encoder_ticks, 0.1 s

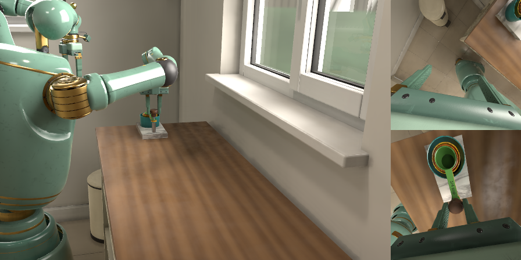R joints 114 6 -94 73 -117 109 -33, 567 10 113, 0 0 -100, 91 -42 0, 32. L joints 21 135 14 129 164 -91 63, 366 303 246, 0 0 -100, 0 -100 0, 110. Torso joints 188. Base. Camera -349 -1294 541, 63 72 -30, 76 -65 3
3346,2114,982,2881,722,3290,1673,32,2285,3586,2210,3513,3915,1015,2770,110,188,0,0,2048

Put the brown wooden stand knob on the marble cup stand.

3345,2114,982,2881,722,3288,1673,25,2285,3586,2210,3513,3915,1015,2770,110,188,0,0,2048
